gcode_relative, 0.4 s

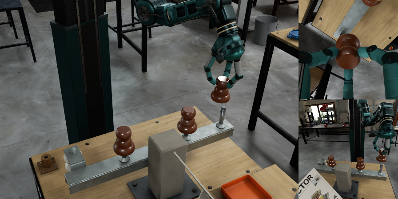R 612 -6 304, -1 0 -100, -97 24 1, 40, tips 0 -29 151, 24 14 152, -24 14 151. Base. Camera 1074 -874 878, -55 62 -56, 74 67 1

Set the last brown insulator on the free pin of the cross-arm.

G91 G1 X17.1 Y-3.2 Z-15.9 A0.4 B0.0 C2.9 S25.2
